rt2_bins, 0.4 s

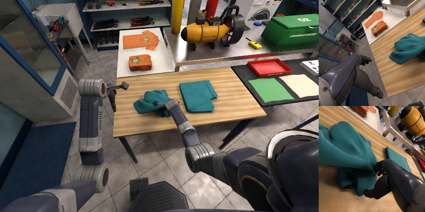R 601 -215 832, 1 0 -100, 92 -39 0, 60, tips 15 10 125, 21 85 126, 4 85 125, -12 85 122, -28 87 109. L 557 109 1084, 0 0 -100, -100 0 0, 96, tips 15 12 123, 21 -106 124, 4 -106 125, -13 -107 122, -28 -104 102. Base. Camera 91 -30 1603, 59 -12 -80, -22 -98 -1

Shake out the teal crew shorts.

0 128 128 120 128 128 128 95 128 128 128 129 127 128 128 128 128 128 128 128 128 128 128 128 128 128 128 128 128 0 128 128 128 128 128 128 128 128 128 128 128 128 128 128 128 128 128 128
